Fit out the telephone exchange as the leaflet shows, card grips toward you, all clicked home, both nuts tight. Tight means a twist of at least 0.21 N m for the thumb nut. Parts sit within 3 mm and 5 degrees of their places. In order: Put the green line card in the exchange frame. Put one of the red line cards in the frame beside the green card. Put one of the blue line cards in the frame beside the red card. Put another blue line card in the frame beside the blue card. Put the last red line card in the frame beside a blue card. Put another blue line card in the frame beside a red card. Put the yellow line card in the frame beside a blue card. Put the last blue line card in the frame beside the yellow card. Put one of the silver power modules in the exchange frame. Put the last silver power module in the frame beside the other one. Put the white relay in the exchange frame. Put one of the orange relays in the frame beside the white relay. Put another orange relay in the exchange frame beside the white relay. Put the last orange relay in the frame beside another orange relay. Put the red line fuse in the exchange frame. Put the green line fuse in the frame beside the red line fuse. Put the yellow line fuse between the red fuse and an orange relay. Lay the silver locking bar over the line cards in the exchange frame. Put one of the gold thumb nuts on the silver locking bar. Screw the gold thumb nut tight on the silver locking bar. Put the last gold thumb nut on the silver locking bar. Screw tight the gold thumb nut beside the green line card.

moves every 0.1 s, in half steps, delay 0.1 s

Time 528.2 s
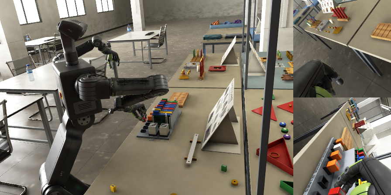C521 R477668595547588507528478593009t515535624i524559625m506559625r490542556l478542551e504595529 L428602697501600499432500427035t515488624i515419626m506457574r490459566l478461559e339581676

Ri498490497m500492497r500501500
hold
hold
hold
hold
R500498496
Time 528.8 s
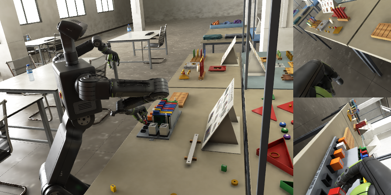C521 R478669595546588507528478593009t515535624i524558625m506559625r490543556l478542551e504596528 L428602697501600499432500426035t515488624i515419626m506457574r490459566l478461559e339581676

R500498494
hold
hold
hold
R500510500507500499500
R500520500514500497500e496538483
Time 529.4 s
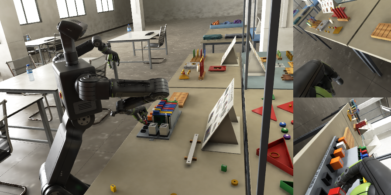C521 R478670594547588508528477593009t515535624i524558625m506559625r490543556l478542551e504597527 L428602697501600499432500427035t515488624i515419626m506457574r490459566l478461559e339581676

R499522497e494544478
R500516496e494534482
R492508494e497524486
R486502492499500502500e497520488
R495498496493500512500e501504481
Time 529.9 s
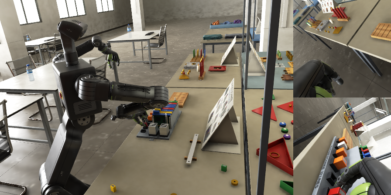C521 R477674594547587512528472592009t515535624i524558625m506559625r490543556l478542551e503606523 L428602697502600499432500427035t515488624i515419626m506457574r490459566l478461559e339581676

R506500502483500525500
R511502505480500533500
R511504505480500531500
R508508501488500519500
R504514500
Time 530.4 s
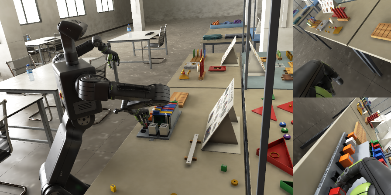C521 R478675595527596499532492594009t514535624i524558625m506559625r490543556l478542551e505599520 L428602697502600499432500426035t515488624i515419626m506457574r490459566l478461559e339581676

R502518496
R502518496
R502514496
Rt504517495i498491496
hold
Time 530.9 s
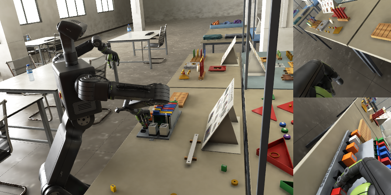C521 R478677596526597498532493594009t514534624i523557624m506558625r490543556l478542551e505600520 L428602697502600499432500427035t515488624i515419626m506457574r490459566l478461559e339581676

hold
R500510496t502509498i499496499m500496499
R500504496t500500499i500500501m500501500
R500502496t500498499i500502500m500502500
R502498496t500496500i500504500m500504500e501494503
R500484496t501495501i500507500m500507500r500499502l500499501e503484503
R500466496i501508500r500500504l500500503e504478500
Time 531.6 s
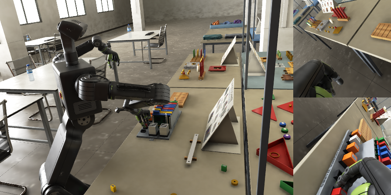C521 R479676595525597498532494595018t514530624i523562625m506563625r490543557l478542551e505599520 L428602697501600499432500427035t515488624i515419626m506457574r490459566l478461559e339581676

R501448492i501504500m500503500r500499504l500499504e508466491
R505438478t501499500r500497504l501497504e509456480
R513442449500504500500r500498504l501498505e510452450
R521456420r500499505
R526464407499506502500
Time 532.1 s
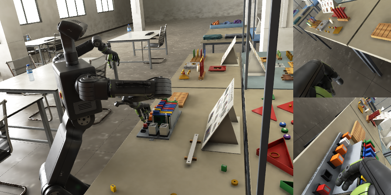C521 R481663588526597498534493594024t515528624i524566625m506566625r490540563l479539558e507588508 L428602697502600499432500427035t515488624i515419626m506457574r490459566l478461559e339581676

R528468403497506501500l500500501e490464389
R532472403498506499500l500500501e479462385
R537478407498506499500e463472378
R546482411497506501500e446492366
R554488412497506501500e432502367
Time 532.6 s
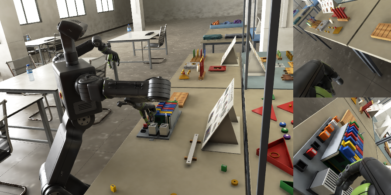C521 R490656562525597495539495592024t515527624i524566625m506566625r490540566l478539559e499582474 L428602697502600499432500426035t515488624i515419626m506457574r490459566l478461559e339581676

R560494415500506500500e424506383
R565498419500506500500
R569502423498506499500
R572506426498506499500
R573508429497506501500
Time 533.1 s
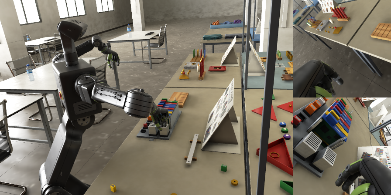C521 R510655538524597493544496590024t515527624i524566625m506566625r490540566l478539560e479582449 L428602697502600499432500426035t515488624i515419626m506457574r490459566l478461559e339581676

R573510429497506501500
R575510430500506500500
R575512430500506500500
R575512430498506499500
R575510430498506499500
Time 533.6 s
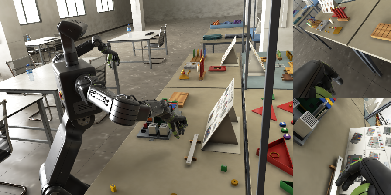C521 R529658521523597491549497587024t515527624i524566625m506566625r490540566l478539560e472583443 L428602697502600499432500426035t515488624i515419626m506457574r490459566l478461559e339581676

R575510430498506499500
R573510429498506499500
R573510431498506499500
R575508432498506499500
R575508432498504499500
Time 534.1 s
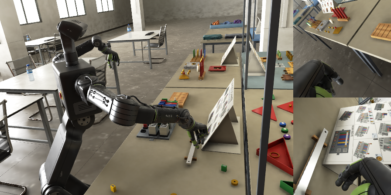C521 R549662502522597488554498584024t515527624i524566625m506566625r490540566l478539560e474583445 L428602697501600499432500427035t515488624i515419626m506457574r490459566l478461559e339581676

R573510431498504499500
R572510433500506500500
R566508437500506500500
R552504448498504499500
R537502464
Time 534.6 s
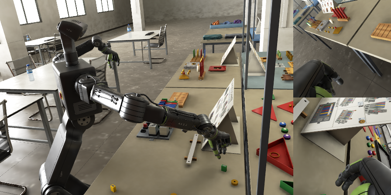C521 R569665484521597486558499581024t515527624i524566625m506566625r490540566l478539560e483586452 L428602697501600499432500426035t515488624i515419626m506457574r490459566l478461559e339581676

R519500482
R505498493
hold
hold
R498498499500502500500
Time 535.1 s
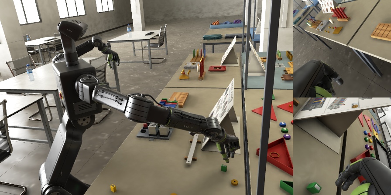C521 R573665480521597486558499581024t515527624i524566625m506566625r490540566l478539560e484587454 L428602697501600499432500426035t515488624i515419626m506457574r490459566l478461559e339581676

hold
R493506506t500498500i500502500m500502500
R486520513500502500500
R482538516m500501500e504500506
R481550518500504500500e509508510
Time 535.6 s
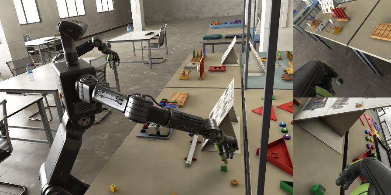C521 R571670483521597485560499580027t515526624i524568625m506568625r490540566l478539560e485587454 L428602697501600499432500427035t515488624i515419626m506457574r490459566l478461559e339581676

R486552513e509518510
R491546507
R497528501
R498510499
hold
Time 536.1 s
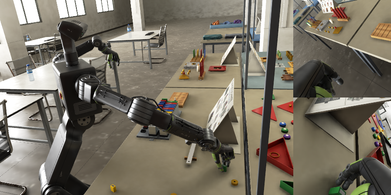C521 R569680484520597485561499579027t515526624i524568625m506568625r490540566l478539560e486591457 L428602697501600499432500426035t515488624i515419626m506457574r490459566l478461559e339581676

hold
hold
hold
R497496501
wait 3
Rt500505500i500496500m500495500
hold
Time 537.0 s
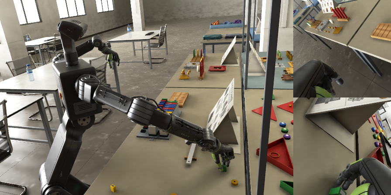C521 R569680485520597485561499579025t515527624i524567625m506567625r490540566l478539560e486591456 L428602697501600499432500426035t515488624i515419626m506457574r490459566l478461559e339581676

Ri500496500m500495500
Rt500504500i500496500m500495500
Ri500496500m500495500
Rt500503500i500496500m500495500
Rt500504500i500495500m500495500
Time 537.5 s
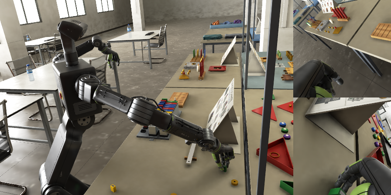C521 R569680485520597485561499579013t515532624i524561625m506559625r490540566l478539560e486591456 L428602697501600499432500426035t515488624i515419626m506457574r490459566l478461559e339581676

Rt500499500i500495500m500501500
Rt500504499i499499500m500498499
R497496501t501512496i499497498m499495497r500500498l501500498
R494480504t502519494i498494497m499491496r500500497
R490454509t502519494i498492497r500500497l501500497
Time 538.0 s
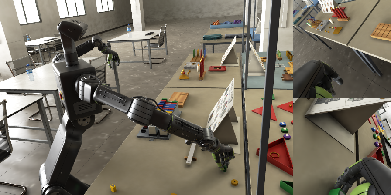C521 R569679485520597485561500579010t515533624i524559625m506558625r490540565l479539558e486590456 L428602697501600499432500426035t515488624i515419626m506457574r490459566l478461559e339581676

R475446524m500491496r500500497
R454458548t502517494r500500497l500500498
R440470564i499491497r500500497l500500498
R436476569r500500497l500501498
R434478570500498500500e478502480 Le500498500
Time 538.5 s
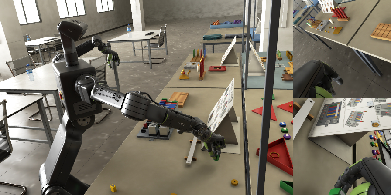C521 R558669496521597485561499580009t515534624i523559625m507558625r490540560l479539555e480582450 L428602697501600499432500426035t515488624i515419626m506457574r490459566l478461559e339581676

R433480571500496500500r500501498l500501498e477514482 Le500496500
R431484571501492498500
R430484573502486496500
R428486574502482496500r499501498l500501498
R427490575502476494500
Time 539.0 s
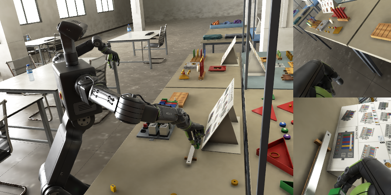C521 R538664518525596488552497585009t515534624i524559625m507558625r490541557l478541552e477584447 L428602697501600499432500426035t515488624i515419626m506457574r490459566l478461559e339581676

R429494576503472493500
R429496574505468493500r500502499
R428498572505466493500
R431498571505464493500
R435498566507466494500
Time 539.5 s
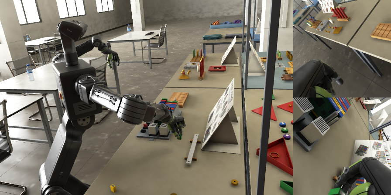C521 R520663537533594498527492596009t515534624i524559625m507558625r490543556l478542551e480586450 L428602697501600499432500426035t515488624i515419626m506457574r490459566l478461559e339581676

R448498552506472496500
R464498535503480497500
R481498518503490499500
hold
hold
